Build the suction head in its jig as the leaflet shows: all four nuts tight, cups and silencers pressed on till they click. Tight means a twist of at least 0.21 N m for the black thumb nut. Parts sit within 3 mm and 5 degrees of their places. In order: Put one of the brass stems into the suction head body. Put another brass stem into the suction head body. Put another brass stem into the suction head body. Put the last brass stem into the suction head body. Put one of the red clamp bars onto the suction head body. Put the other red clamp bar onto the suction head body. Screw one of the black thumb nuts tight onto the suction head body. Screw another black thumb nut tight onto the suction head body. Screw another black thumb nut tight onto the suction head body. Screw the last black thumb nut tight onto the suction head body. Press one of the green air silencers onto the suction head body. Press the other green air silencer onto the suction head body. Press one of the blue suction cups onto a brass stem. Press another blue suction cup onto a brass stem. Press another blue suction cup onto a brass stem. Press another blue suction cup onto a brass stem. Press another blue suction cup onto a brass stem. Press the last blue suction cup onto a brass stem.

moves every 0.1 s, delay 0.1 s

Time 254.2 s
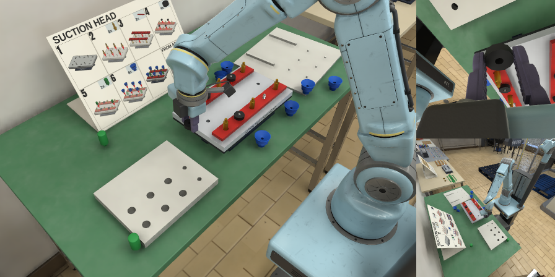C547 R492656401499600500438500578029e553553381

R541500536500483500500
R542500536501483500500
R542500536501483500500
R541500536500483500500
R541500537500483500500
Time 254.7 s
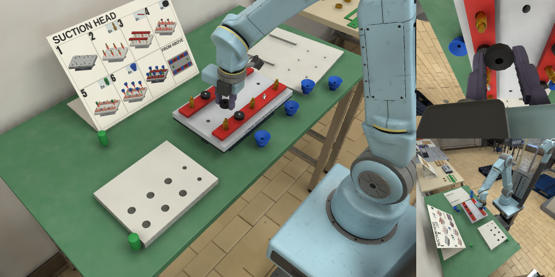C547 R515656421500600500416500554029e565550387

R542500537500483500500
R542501536500483499500
R539505534500483499500
R534511531500483500500
R522518520500486500500
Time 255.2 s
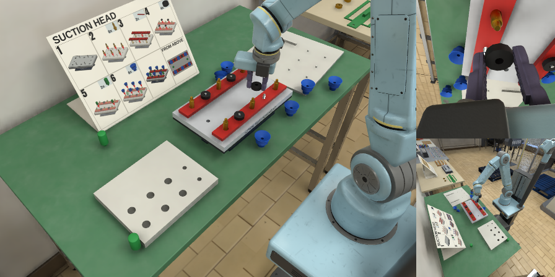C547 R537657441500600500403500524029e574550394

R510521508500491500500
R502514502501495500500
R500505500
R500500499
hold
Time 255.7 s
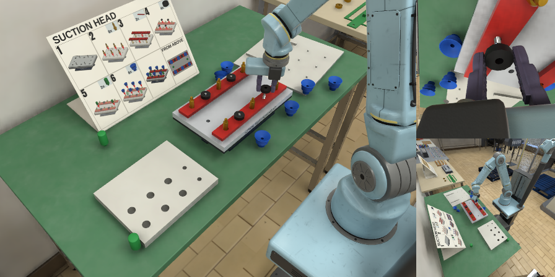C547 R543664446500600500400500509029e575553401

hold
hold
R499504500
R499509501499500500500
R500510501
R500508501
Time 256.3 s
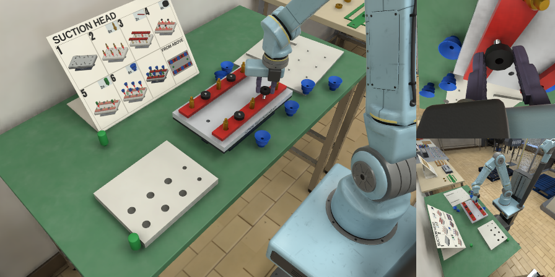C547 R543666446500600500400500509029e575553402

R500507500
R500507500
R500504500
R500502500500502500500
R499501499500512500500
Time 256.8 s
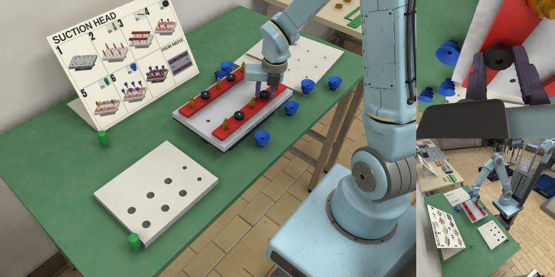C547 R543669446500600499400500509029e574555405

R499501497500526500500
R498501496500540500500
R496501495500550500500
R495501495500555500500e482499489
R494501496500555500500
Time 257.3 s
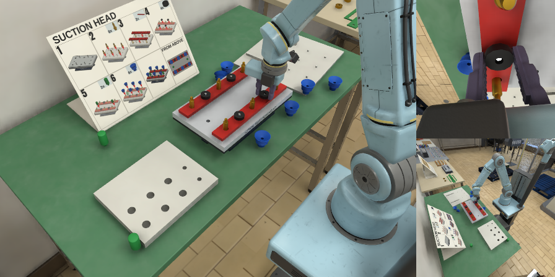C547 R542669445500600499415500552029e570554402

R493501497500556500500
R492501499500556500500
R492501500500556500500
R492501501500555500500
R493501503499555500500
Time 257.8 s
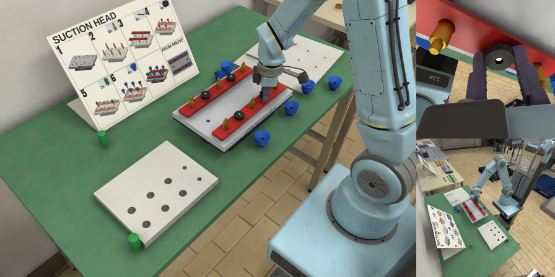C547 R539669443500600500513500599029e561554397

R493501504499555500500
R494501505500556500500e478507492
R495501506500555500500e477508492
R497501507500555500500e478508494
R498501507500555500500e478509495
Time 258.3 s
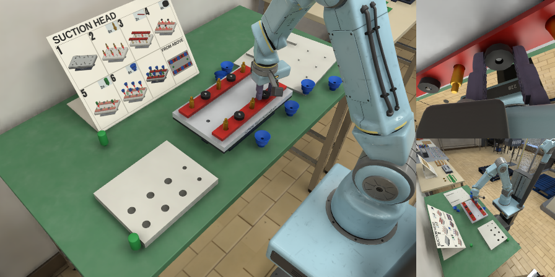C547 R536669445500600501592499539029e551557392

R499501507500556500500e478510495
R501501507500557501500e477511494
R502501506499556501500
R503501505499555500500
R504501504500555500500
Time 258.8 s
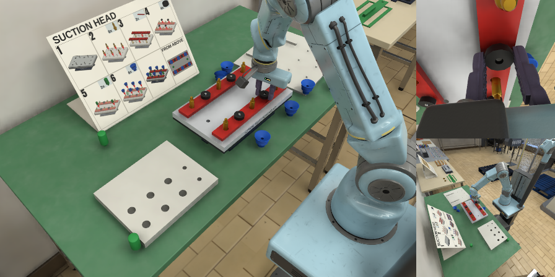C547 R537669449501600500580500440029e539562389

R505502503500556500500
R506502502499556500500
R506502500499556500500e472522493
R506502499499556500500
R505502497499556500500
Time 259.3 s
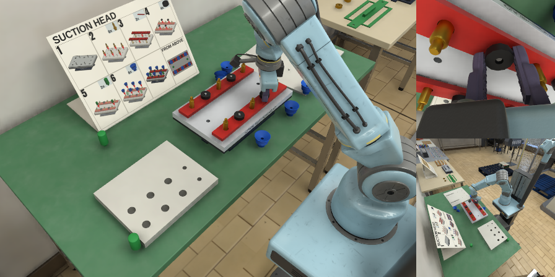C547 R540669450501600500488500401029e526571385

R504502496499556500500
R504502495499556500500
R502502494499555500500
R501502493499556500500
R499502493499555500500
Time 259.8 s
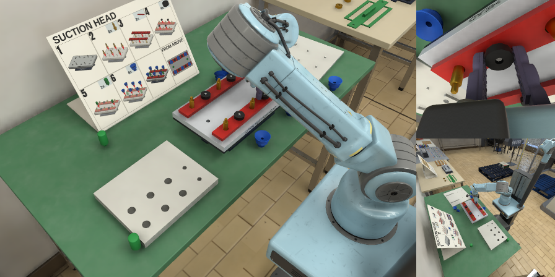C547 R543669448500600500408500460029e512585381

R498502493499554500500
R497502494499546500500
R497502496500534500500
R497502498500519500500
hold
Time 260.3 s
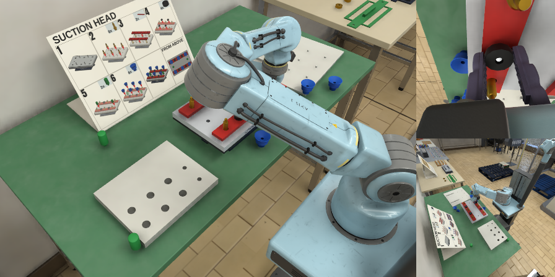C547 R543669445500600500409500540029e502599377

hold
R500502500499500500514
R501502500499498500510
R504502500500488500500
R506500501500474500500
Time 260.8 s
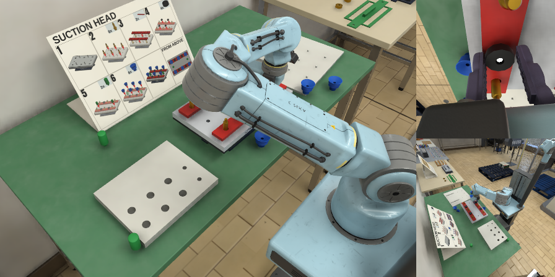C547 R543670445500600499413500550032e502600378

R505499505500460500500
R502499509501450500500
R499499509501446501500
R497499508500445501500
R495500508500445500500
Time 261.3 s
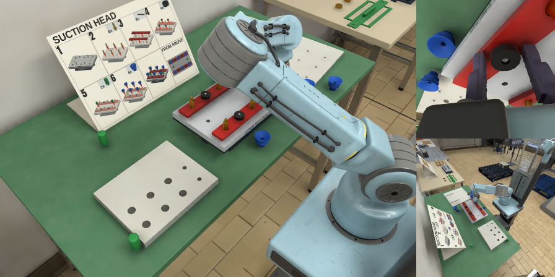C547 R545670448500600500403500475039e511587381

R494500507501446500500
R493499506501446500500
R492499504500446500500
R490500502500445500500
R490500501500445501500
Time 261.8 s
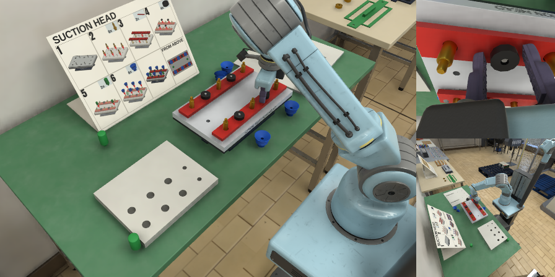C547 R541670451501600500473500404039e524573386

R491499498500445501500
R492499497500445500500e521485504
R492500495500445500500e519487504
R493500493500446500500e521487504
R496499492500446500500e522487504
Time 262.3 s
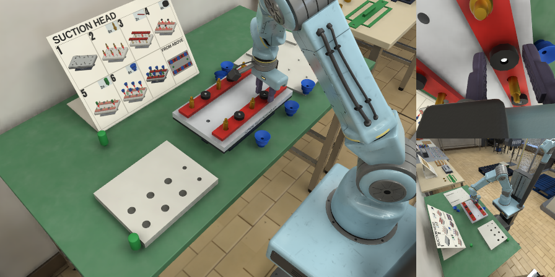C547 R536670450501600500570500429039e537564389

R497500491500446500500e521489504
R498500491500445500500e521490505
R500500491501445501500e522490505
R503499491501445501500
R505500492500446500500
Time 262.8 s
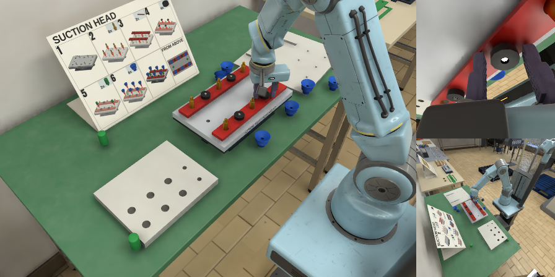C547 R535670446500600500599500514039e549558392

R506500493500446500500
R507500494500446500500
R508499496500445500500
R509500498500445500500
R510500500500445500500
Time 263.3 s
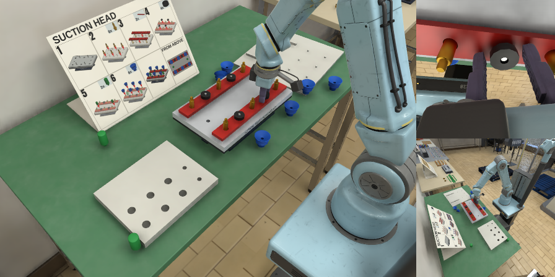C547 R538670442500600500538500592039e560554396

R509500502500446500500
R508500503500445500500
R508500505500446501500
R507499507500445501500
R505500508500447500496
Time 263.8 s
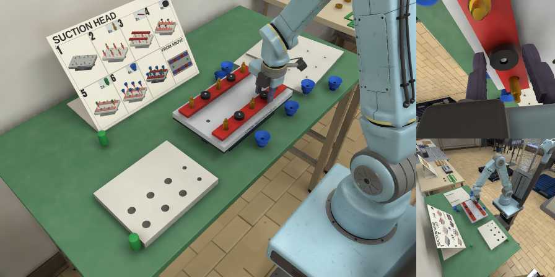C547 R543670443500600499431501572039e569554401

R501500507500455500500e506502508
R498500506500468500500e503502506
R497500503500482500500
hold
hold
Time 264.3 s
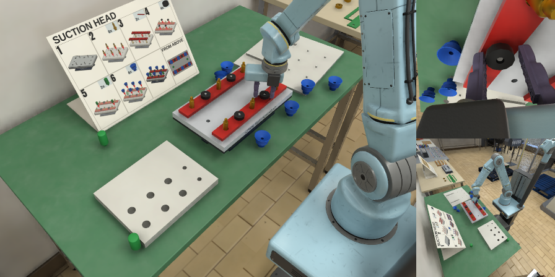C547 R543670446500600499401501511035e573555405

hold
R500500500500500500500
hold
hold
R500500500500500500465
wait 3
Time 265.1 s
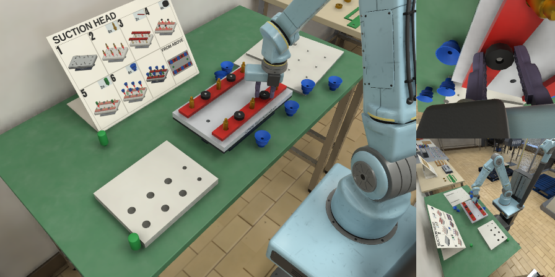C547 R543670446500600499400500509030e573555405

hold
hold
R501500499500507500500
R500501498500519500500
R499501496500534500500
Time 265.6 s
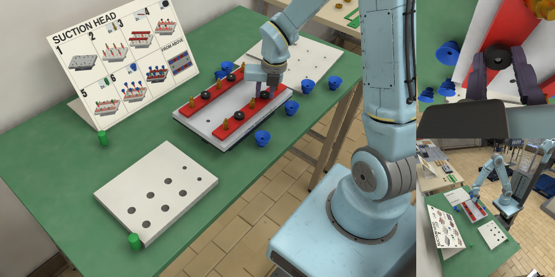C547 R543670446500600499401500512027e573555405

R498501495500546500500
R497501495500553500500
R496501495500555500500
R495501496500555500500
R494501497500555500500
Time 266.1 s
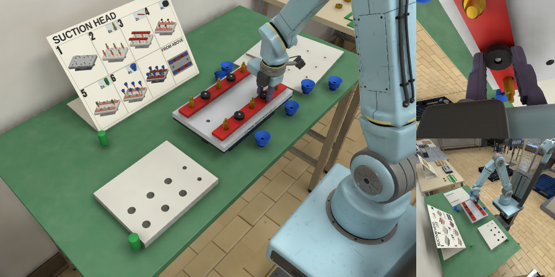C547 R541670444500600500444500583027e567554400

R493501499500555500500e481502490
R493501500500555500500e480503490
R493501501500555500500e481504492
R494501503500556500500e481504493
R495501504500555500500e481505494
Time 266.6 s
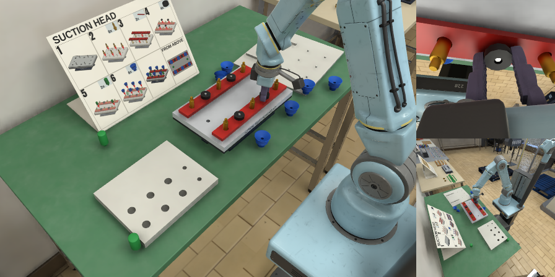C547 R538670444500600500543500590027e558555395

R495501505500555500500e480507494
R497501506500555500500e479508494
R498501506500554500500e479508494
R499502506499554500500e478509495
R501502507499555500500e478511495
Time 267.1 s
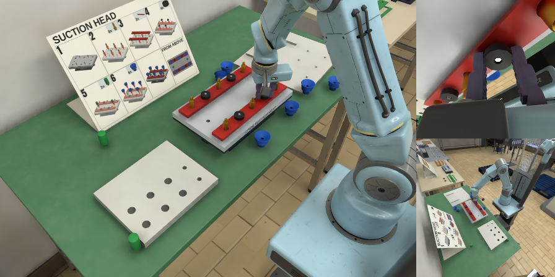C547 R536670446500600501600500508027e547558391

R502502506500555500500e477512494
R503502506500554500500e477513494
R505502505500555500500e476514495
R506502504500555500500e475516495
R506502503500555500500
